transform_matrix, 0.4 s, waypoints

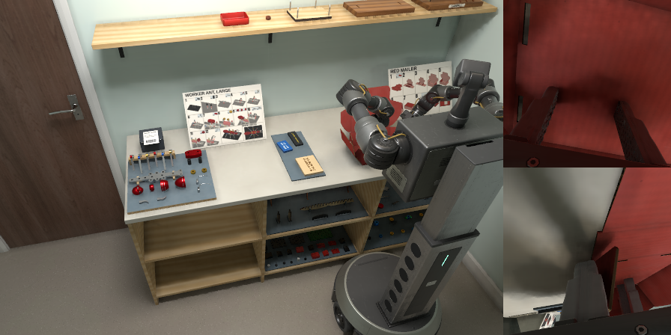R 575 -241 833, -14 69 -71, -98 -20 0, 0. L 469 -11 815, 0 0 -100, -2 -100 0, 59. Base. Camera -801 983 2037, 72 -20 -66, -27 -96 0
right matrix: 0.140 -0.980 -0.144 0.575 -0.693 -0.200 0.693 -0.241 -0.708 0.003 -0.707 0.833; gripper: 0.000
left matrix: 1.000 -0.024 0.000 0.469 -0.024 -1.000 -0.001 -0.011 0.000 0.001 -1.000 0.815; gripper: 0.059
base: 0.000 0.000 0.000

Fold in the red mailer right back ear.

right matrix: 0.095 -0.990 -0.105 0.551 -0.706 -0.141 0.694 -0.235 -0.701 0.008 -0.713 0.841
left matrix: 1.000 -0.024 -0.004 0.470 -0.024 -1.000 -0.005 -0.011 -0.004 0.005 -1.000 0.806; gripper: 0.060
